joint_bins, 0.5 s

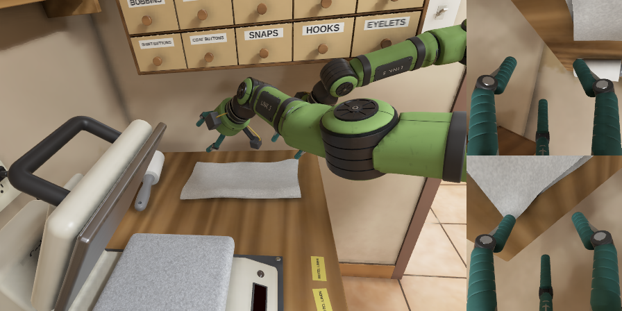R joints 87 -12 -105 44 -104 56 -75, 645 121 937, 48 15 -86, 54 73 42, 76. L joints 78 23 -80 41 48 -45 86, 794 278 974, 73 14 -66, -59 62 -52, 76. Torso joints 755. Camera 191 610 1363, 69 -45 -56, -61 -79 -11

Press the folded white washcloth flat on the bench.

143 149 126 178 119 135 159 190 128 128 128 128 128 128 128 190 128
